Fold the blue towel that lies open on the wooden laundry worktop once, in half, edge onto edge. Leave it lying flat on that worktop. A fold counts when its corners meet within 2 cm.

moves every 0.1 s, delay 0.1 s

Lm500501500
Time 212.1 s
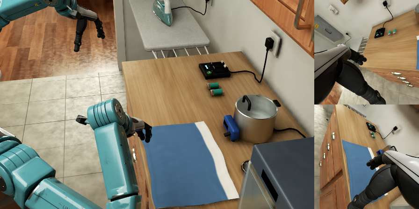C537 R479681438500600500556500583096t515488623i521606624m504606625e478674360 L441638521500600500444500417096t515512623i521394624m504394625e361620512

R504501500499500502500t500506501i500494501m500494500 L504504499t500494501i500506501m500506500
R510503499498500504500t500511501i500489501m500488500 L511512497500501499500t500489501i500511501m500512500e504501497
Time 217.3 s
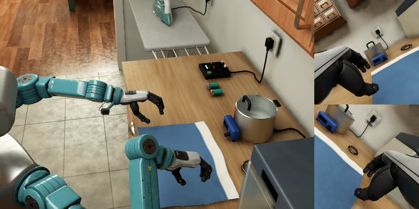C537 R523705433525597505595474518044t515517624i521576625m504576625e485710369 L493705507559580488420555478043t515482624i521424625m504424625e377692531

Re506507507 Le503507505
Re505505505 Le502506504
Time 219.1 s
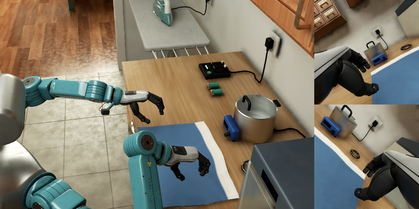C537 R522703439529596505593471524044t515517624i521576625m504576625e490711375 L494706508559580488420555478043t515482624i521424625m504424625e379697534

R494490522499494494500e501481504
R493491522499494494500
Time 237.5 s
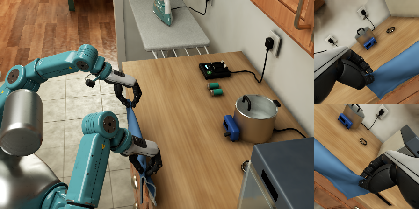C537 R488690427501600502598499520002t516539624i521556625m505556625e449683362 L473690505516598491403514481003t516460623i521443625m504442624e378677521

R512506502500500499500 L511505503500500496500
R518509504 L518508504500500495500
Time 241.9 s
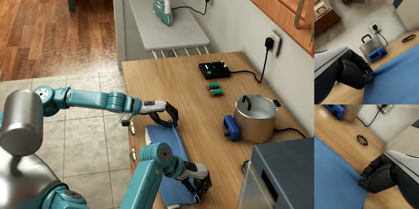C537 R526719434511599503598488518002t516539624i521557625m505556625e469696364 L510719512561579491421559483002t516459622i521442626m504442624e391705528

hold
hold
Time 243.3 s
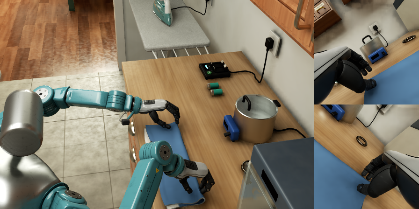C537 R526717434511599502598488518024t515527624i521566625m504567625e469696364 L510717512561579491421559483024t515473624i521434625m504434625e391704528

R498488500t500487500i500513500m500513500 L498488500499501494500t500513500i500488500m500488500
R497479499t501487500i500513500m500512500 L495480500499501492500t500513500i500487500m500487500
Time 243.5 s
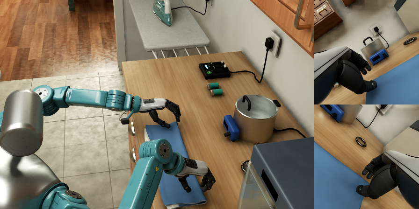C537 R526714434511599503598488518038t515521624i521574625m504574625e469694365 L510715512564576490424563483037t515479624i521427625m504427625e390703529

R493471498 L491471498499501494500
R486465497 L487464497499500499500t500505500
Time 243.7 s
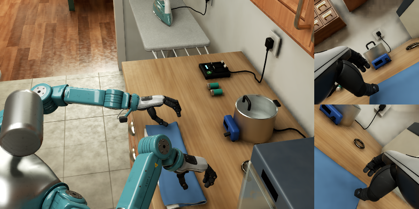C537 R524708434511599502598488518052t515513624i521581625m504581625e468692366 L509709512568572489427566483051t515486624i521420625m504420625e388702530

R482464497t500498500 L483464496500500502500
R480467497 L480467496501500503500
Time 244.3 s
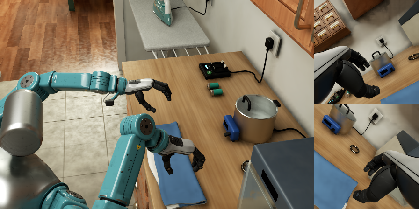C537 R514692432512599503598488518055t515511624i521582625m504581625e462684367 L499692510566575490425564483055t515488624i521419625m504418625e381691532

hold
hold
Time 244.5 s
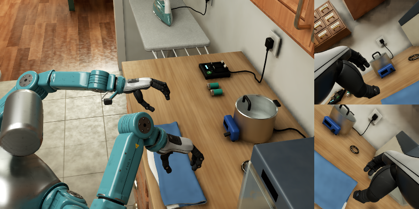C537 R514691432511599503598488518055t515511624i521582625m504581625e461684367 L498692510566575490425564483055t515488624i521419625m504418625e381690532

hold
hold
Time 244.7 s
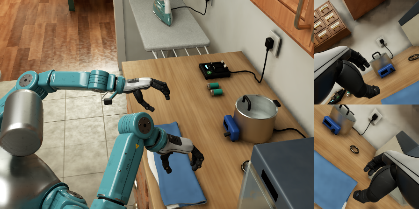C537 R514692432511599502598488518055t515511624i521582625m504581625e461684367 L498692510566575490425564483055t515488624i521419625m504418625e381690532

R500500500
hold
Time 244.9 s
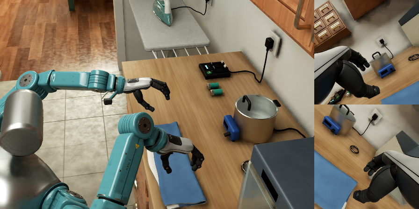C537 R514692432511599503598488518055t515511624i521582625m504581625e461684367 L498692510566575490425564483055t515488624i521419625m504418625e381690532

hold
hold
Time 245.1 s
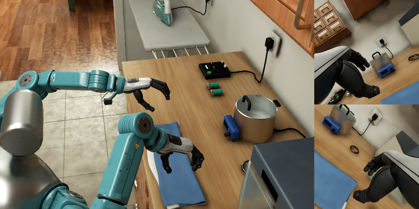C537 R514692432511599503598488518055t515511624i521582625m504581625e461684367 L498692510566575490425564483055t515488624i521419625m504418625e381690532

hold
hold
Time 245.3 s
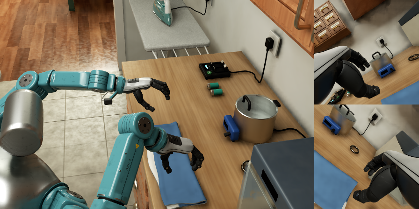C537 R514692432511599503598488518055t515511624i521582625m504581625e461684367 L498692510566575490425564483055t515488624i521419625m504418625e381690532

hold
hold
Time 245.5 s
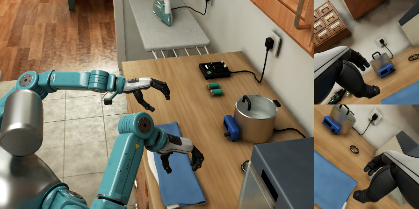C537 R514692432511599502598488518055t515511624i521582625m504581625e461684367 L498692510566575490425564483055t515488624i521419625m504418625e381690532

hold
hold
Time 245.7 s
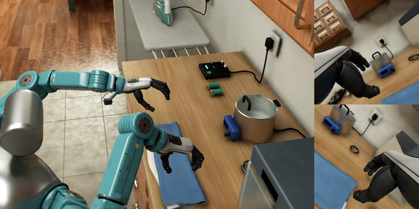C537 R514692432511599502598488518055t515511624i521582625m504581625e461684367 L498692510566575490425564483055t515488624i521419625m504418625e381690532

hold
hold
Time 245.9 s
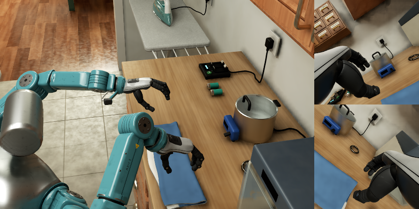C537 R514692432511599502598488518055t515511624i521582625m504581625e461684367 L498692510566575490425564483055t515488624i521419625m504418625e381690532

done
